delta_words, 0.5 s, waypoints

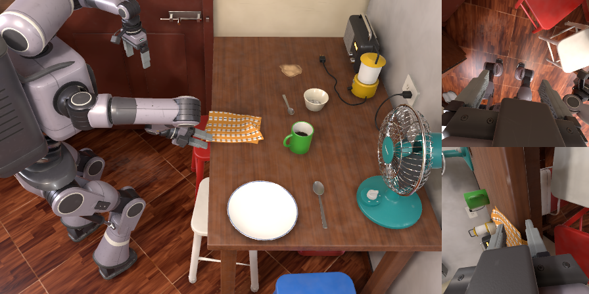R -53 1157 1065, 91 42 -1, -42 91 0, 38. L -318 961 1317, 0 100 0, 70 0 -71, 94. Camera 1166, 0 75 67, 100 0 0

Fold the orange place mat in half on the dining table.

R right 0 tipaway 0 close 37 L right 0
